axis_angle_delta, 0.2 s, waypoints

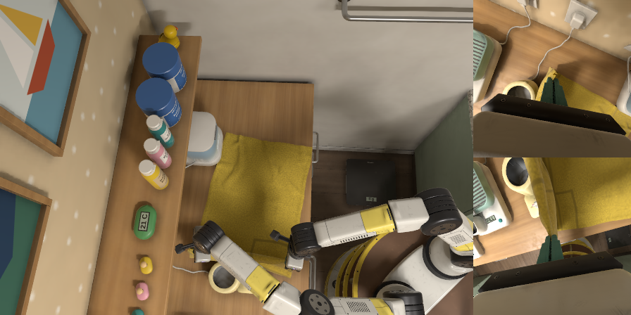R 437 330 1111, -2 21 -98, 61 -78 -18, 2. L 674 546 1099, 18 25 -95, 81 -59 0, 2. Camera 387 450 2526, 30 -15 -94, -64 -76 -8

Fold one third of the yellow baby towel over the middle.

right position: 0.7 -1.0 -1.2; rotation: 0.51 0.86 0.00 2.5; gripper: 0.0
left position: 0.7 -0.9 -1.2; rotation: 0.26 -0.41 0.87 1.2; gripper: 0.0
